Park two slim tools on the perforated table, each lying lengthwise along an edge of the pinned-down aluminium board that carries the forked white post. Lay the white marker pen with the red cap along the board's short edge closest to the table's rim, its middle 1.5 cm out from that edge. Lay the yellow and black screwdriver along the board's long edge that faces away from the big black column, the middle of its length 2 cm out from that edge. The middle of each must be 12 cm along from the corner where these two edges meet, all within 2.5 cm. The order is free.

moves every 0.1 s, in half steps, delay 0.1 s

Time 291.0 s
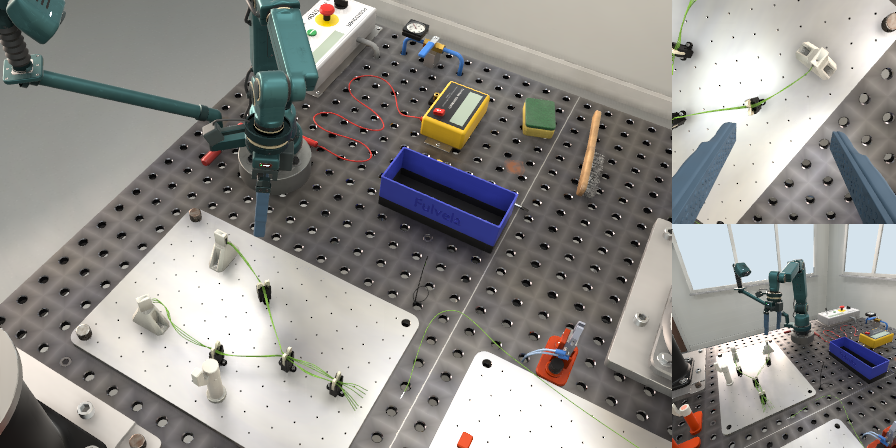C550 R477714432489599488497511599080

hold
R496502502502504500500
R490504505504508500500
R481508510508516503500
R471512514512526503500
R462516519516534505500
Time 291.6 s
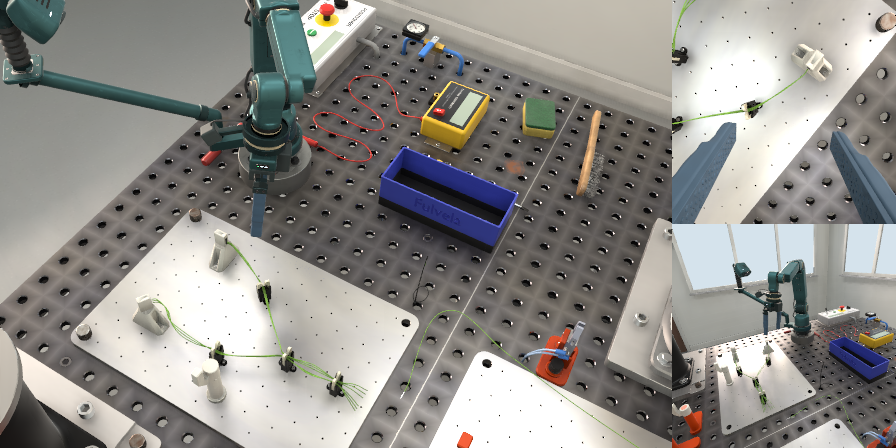C550 R475715433488599492502508600080

R456518522518540506460
R456518526520542506460
R455518528520544506460
R457516530520544506486
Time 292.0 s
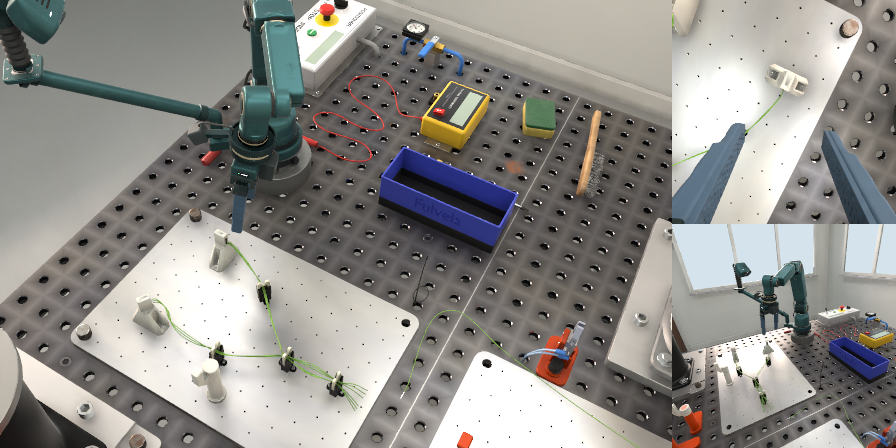C550 R467718437485599506526498597040

R459516533519542508500
R461514533519542508500
R461514535521542508500
R463514535521542508500
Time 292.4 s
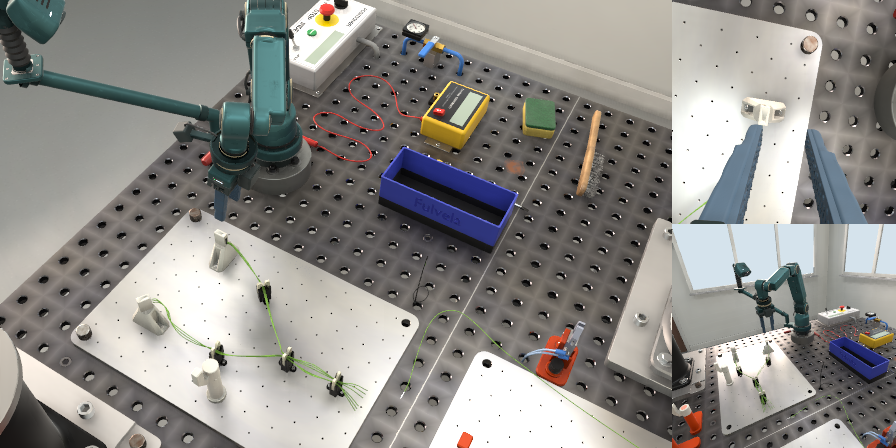C550 R460721442485596521550489586036

R465512535521542508500
R467512537519542508500
R469510537519542508500
R470510540521542510500
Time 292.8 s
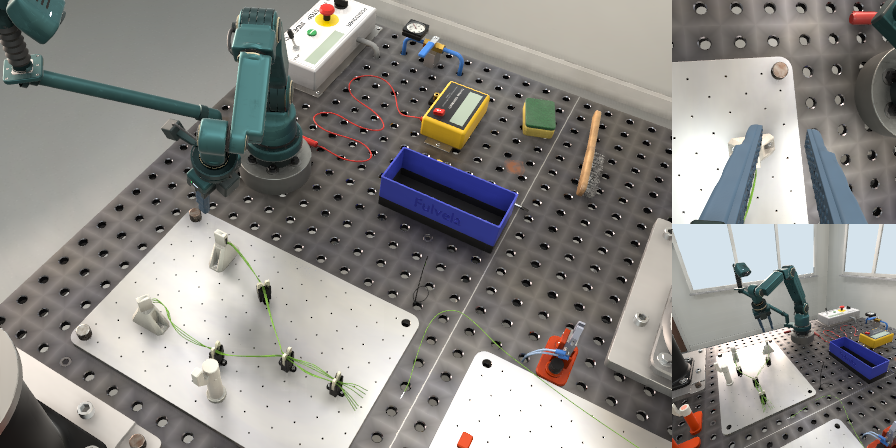C550 R454723449488592537570482569036

R470510540523542510500
R472510540523540510500
R474508540523540510500
R476508540523540510500
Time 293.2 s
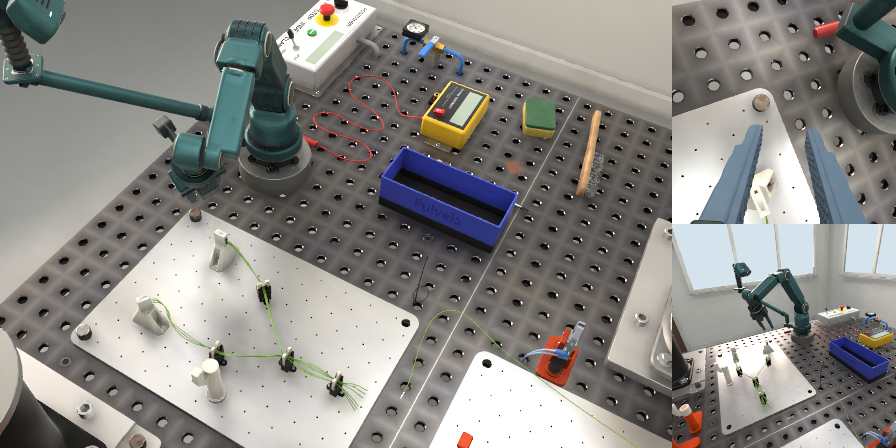C550 R449725456494586551586478546036

R476508542523540510500
R478510542523540510500
R480510542525538510500
R480510542525538510500
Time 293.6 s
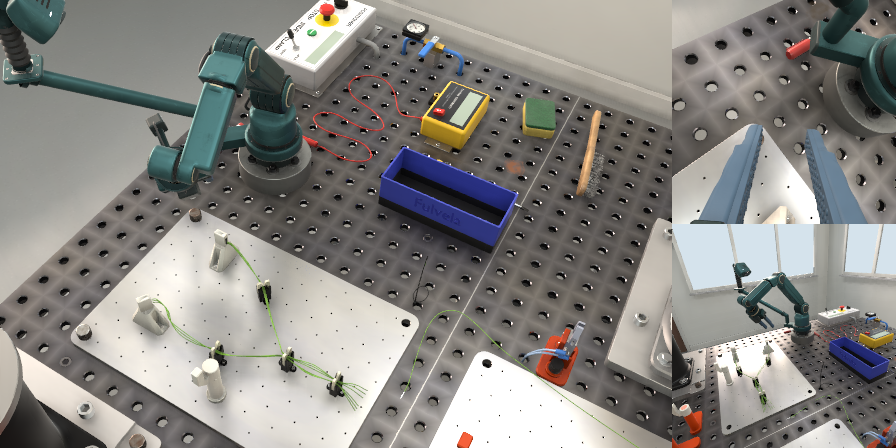C550 R445726463504578563595479521036

R482510545525538508500
R484512545525538508500
R486512545527538510500
R486516547529536511500
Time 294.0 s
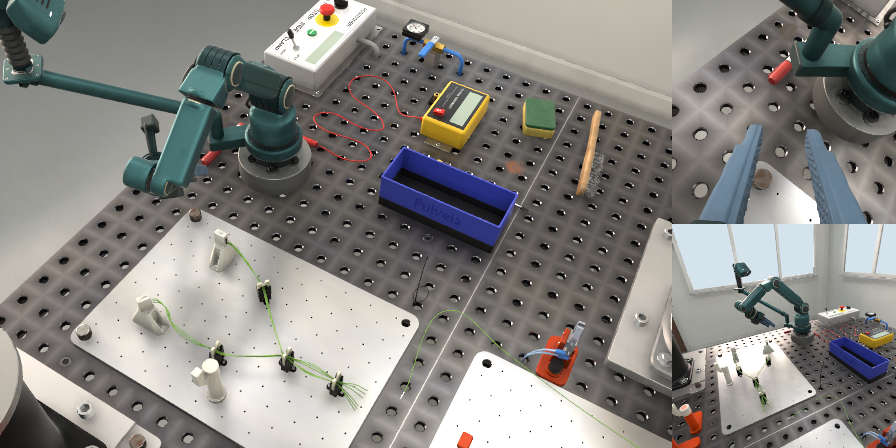C550 R442728470516568572598482495036

R488518549529536511500
R490524551529536509500
R491528555529536509500
R495540560530532507500
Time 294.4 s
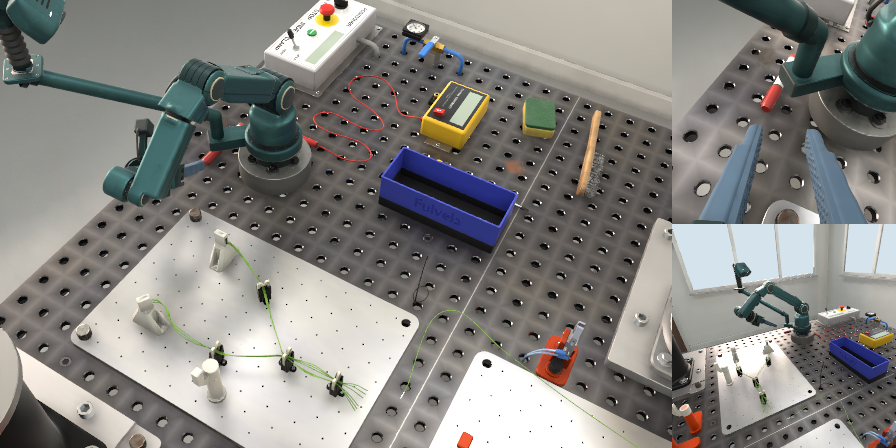C550 R440732479529556578595491471036

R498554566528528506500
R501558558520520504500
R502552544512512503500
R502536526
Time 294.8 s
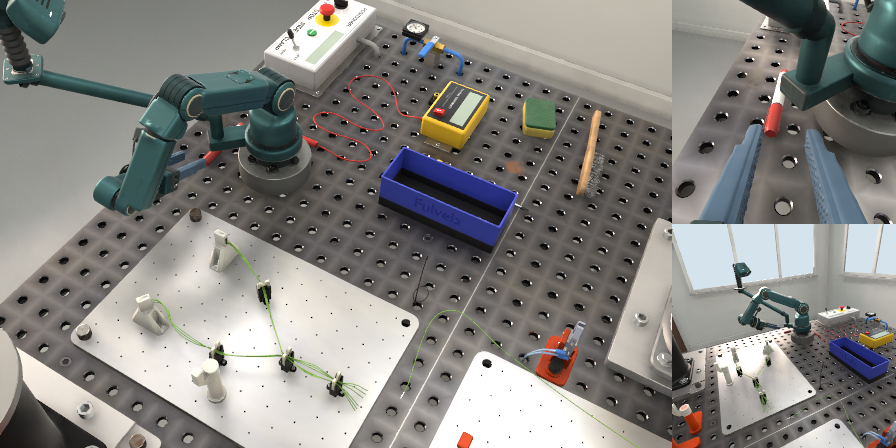C550 R440741490541545580589499455036

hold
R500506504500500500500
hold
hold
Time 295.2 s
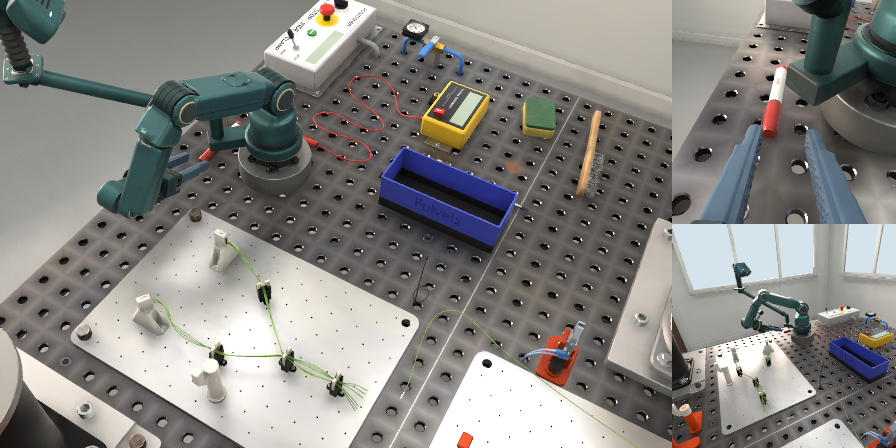C550 R440744492541544580589500454036

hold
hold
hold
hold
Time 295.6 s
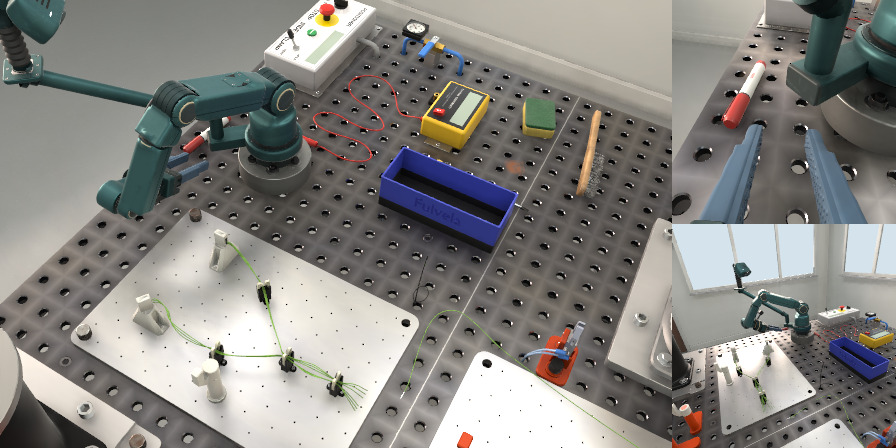C550 R440744492541544580589500454036

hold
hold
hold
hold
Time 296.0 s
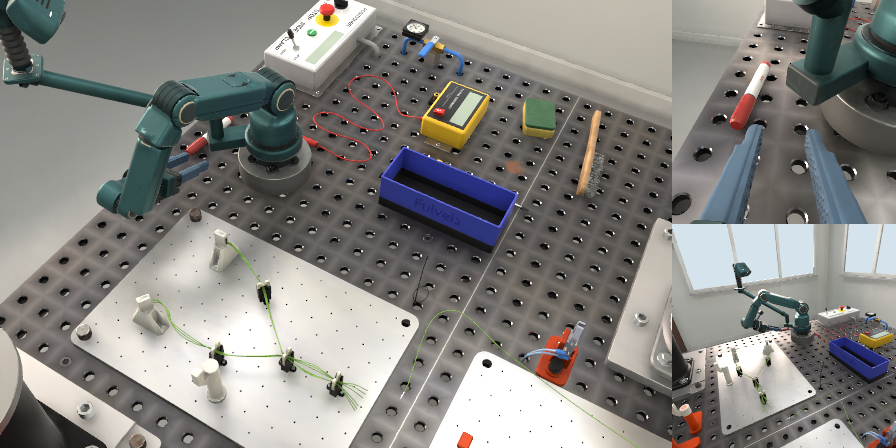C550 R440744492541544580589500454036

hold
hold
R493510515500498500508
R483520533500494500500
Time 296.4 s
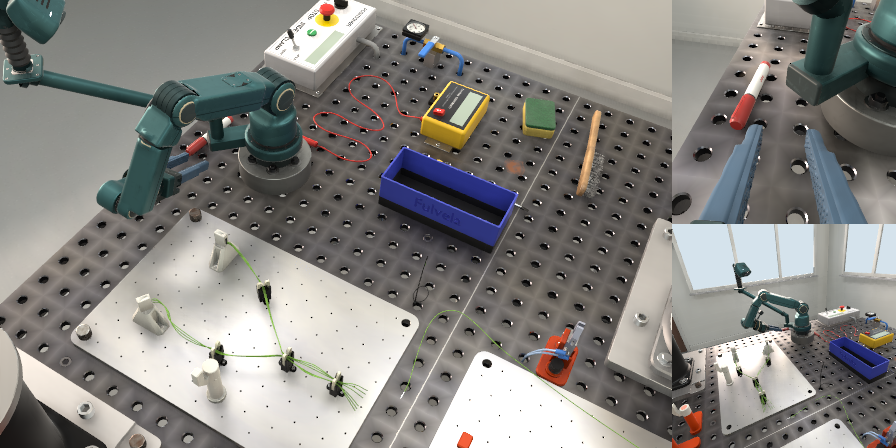C550 R440744492541544580589500454039

R473528556502482498500
R470532572504470498500
R475532574504470498500
R486530565504478498500
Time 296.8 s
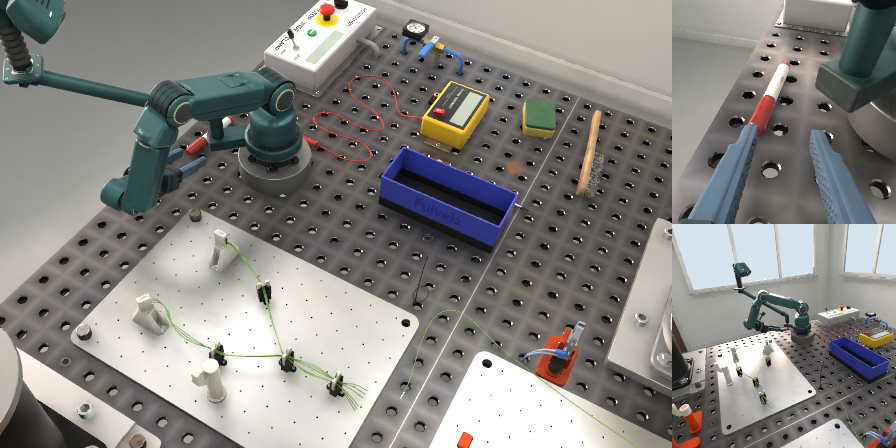C550 R435749502533542585593500464044

R498524546
R505518531
R505512516
R503506506
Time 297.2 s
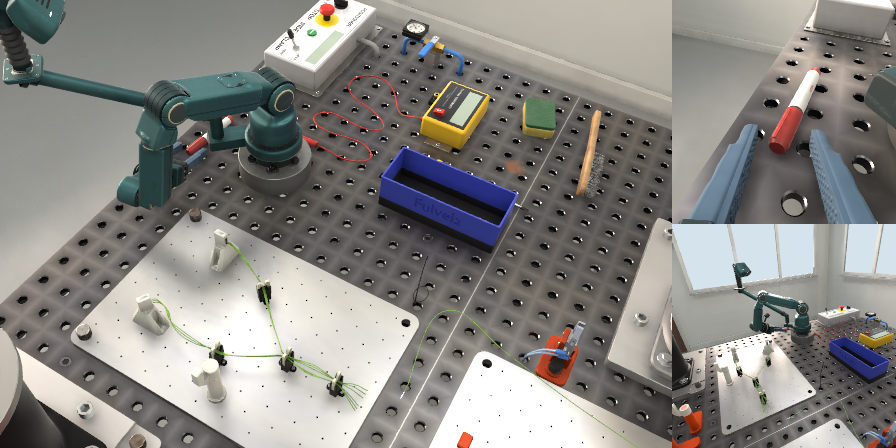C550 R435753510527541587596500471044

hold
R500500500500500500495
hold
R500500500500500500495
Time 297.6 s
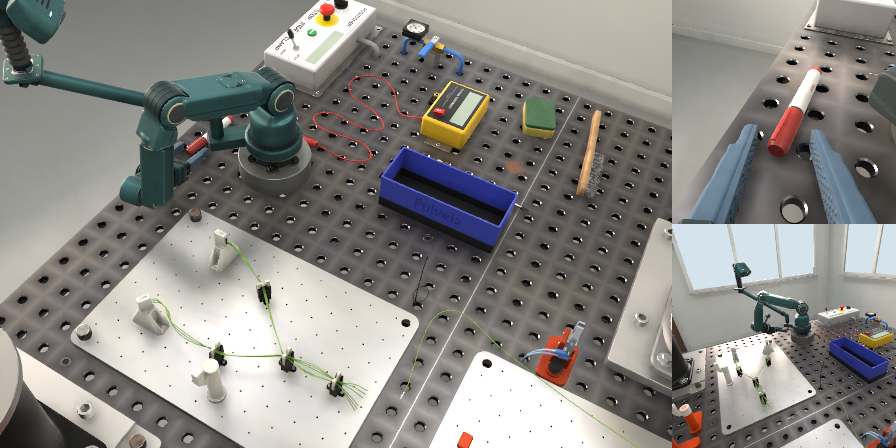C550 R435753510527541587596500471039

hold
R500500500500500500495
hold
R500500500500500500495
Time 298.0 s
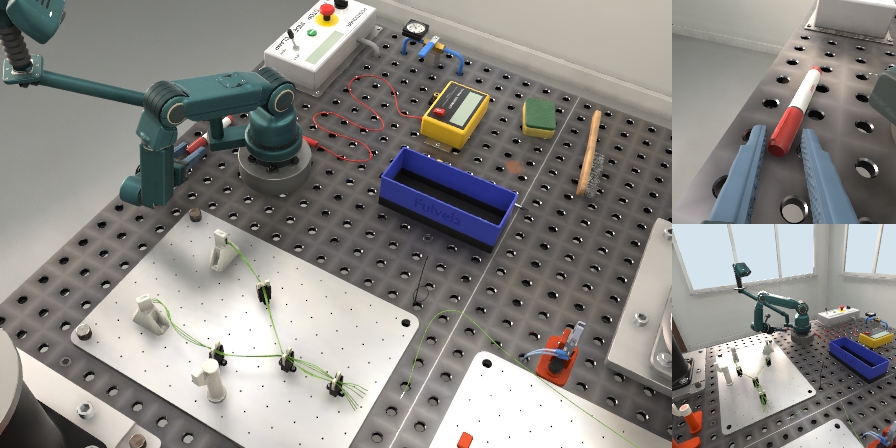C550 R435753510527541587596500471030

hold
R500500500500500500495
hold
R500500500500500500495
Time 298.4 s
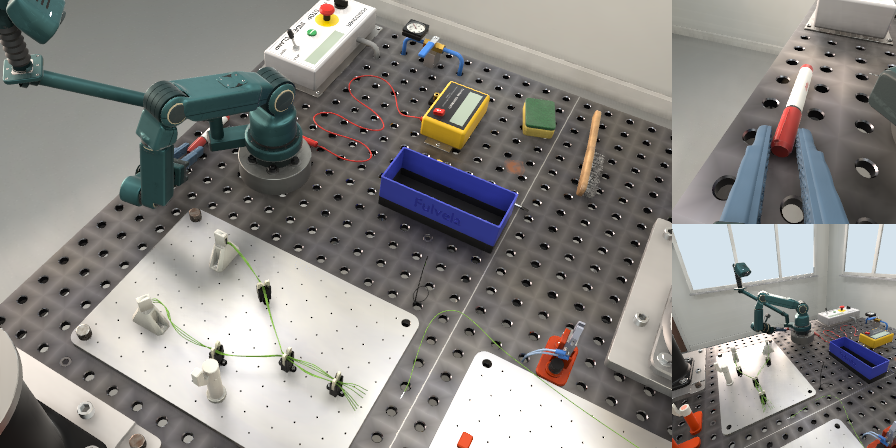C550 R435753510527541587596500471020

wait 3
R500500500500500500495
hold
hold
R501494490500502500500
R504490476498504500500
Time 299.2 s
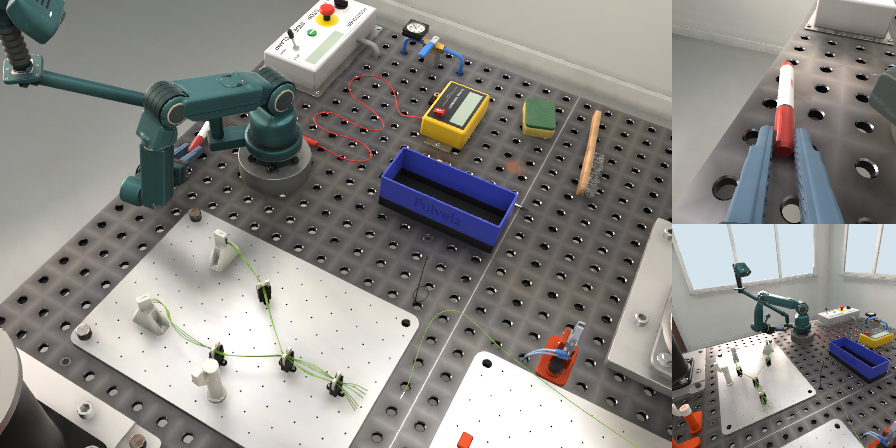C550 R435753510527541587596500471017

R508486453498512502500
R512488431498518502500
R516492411498524502500
R515496401496526500500
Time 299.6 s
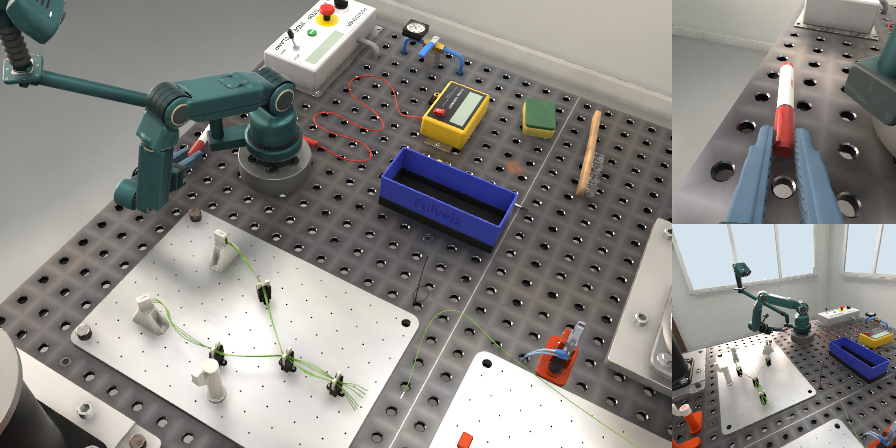C550 R437751502533542585593501464017

R511500399496524500500
R506502402496520500500
R503504418
R499504440498508500500
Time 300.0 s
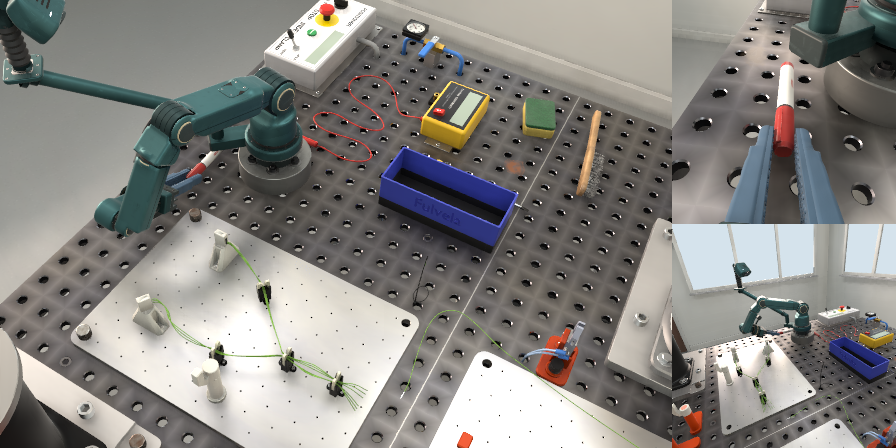C550 R438751484543544579588500452017

R497502466500504500500
hold
hold
R500500500
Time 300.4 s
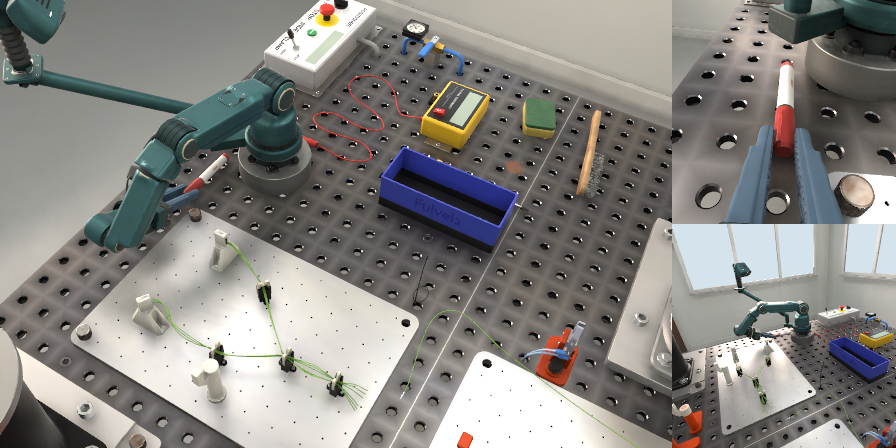C550 R438751478545544578587500450017

hold
R500500498
R495500490494500503500
R488502479489500507500
R477502464479500512500
R470504451473500516500
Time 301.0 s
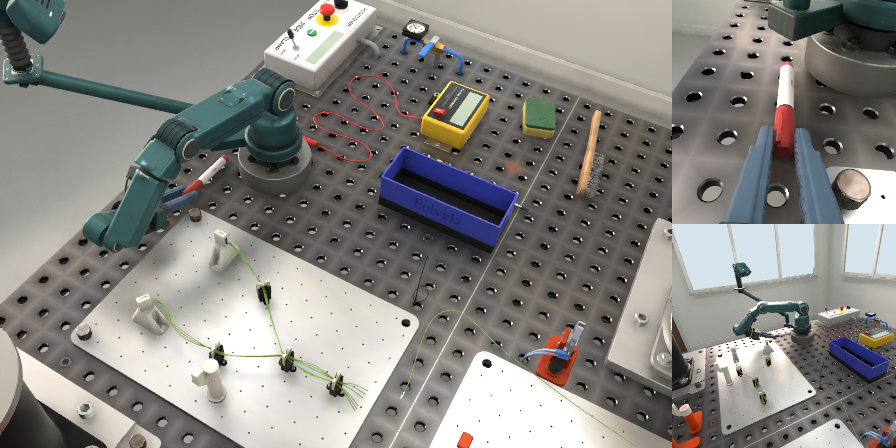C550 R437751476544548576587500450017

R467506441468500519500
R465506439466500521500
R465504439466500521500
R463504439464500519500
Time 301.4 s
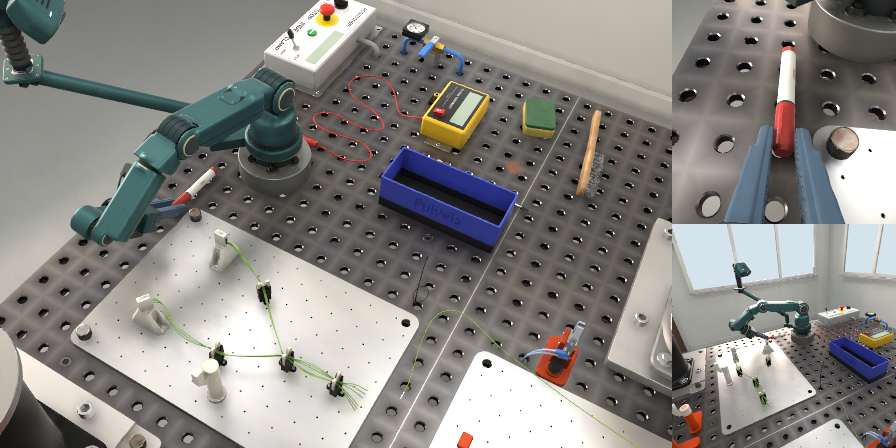C550 R431752467538565566587500450018

R465502439466500519500
R465504439466500519500
R465502439466500521500
R463502439464500521500
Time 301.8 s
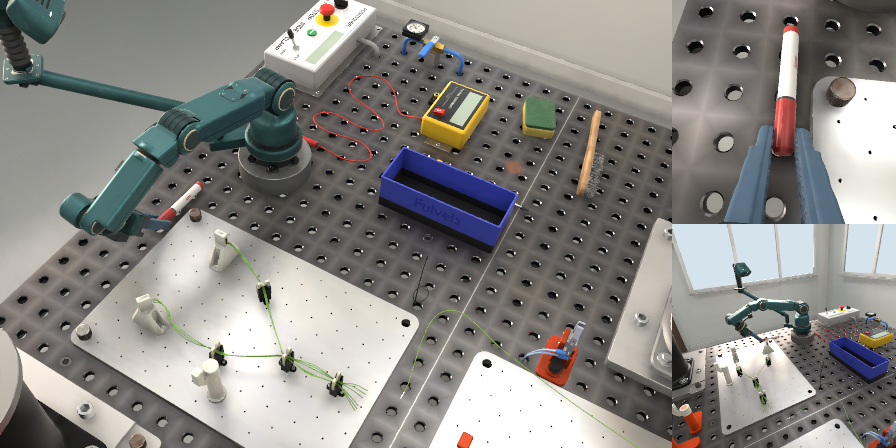C550 R425753456529581551587500450018

R463502439464500521500
R463504439466500519500
R465506439466500519500
R467508441466500519500
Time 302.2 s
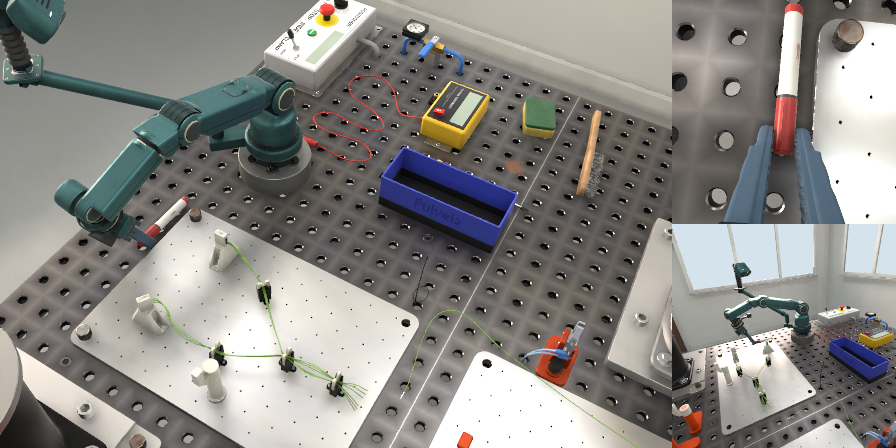C550 R419753446519592533587500450018

R470506449470500518500
R476506458477500514500
R479504468
R484502475494500503515
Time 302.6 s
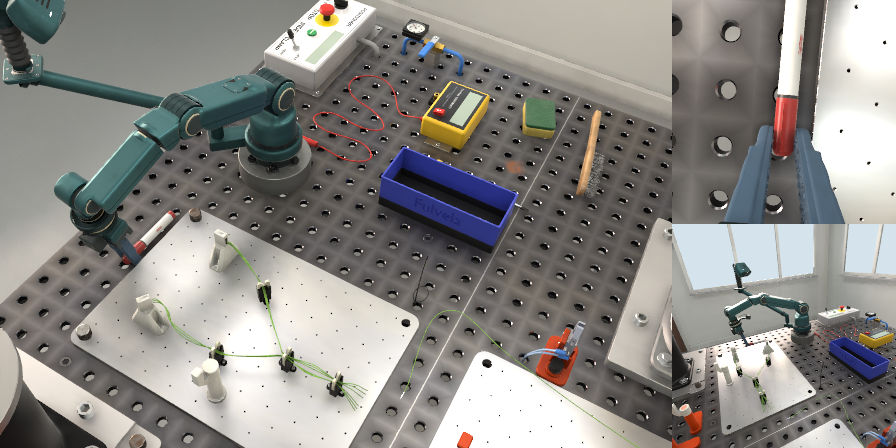C550 R414754437510598518587500450018

R491502485498500502506
R499502490498500500495
hold
hold
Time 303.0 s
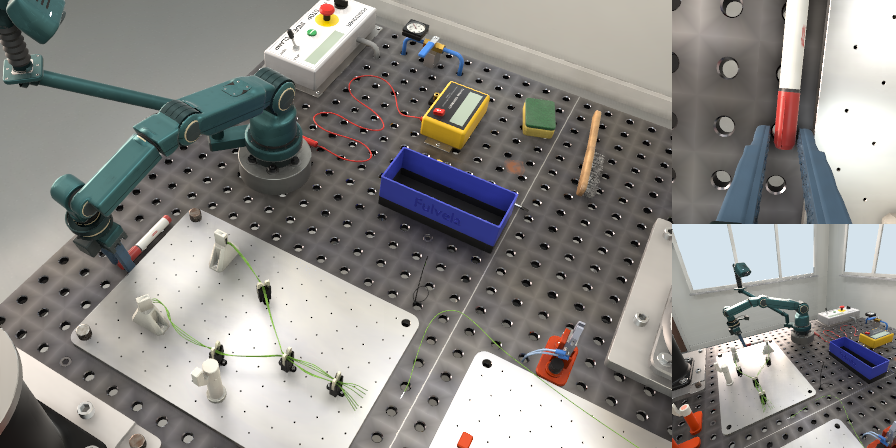C550 R413754435509598517587500450026

hold
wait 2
R500484500498500502503
R498464502496500504503
R500428500489500507496
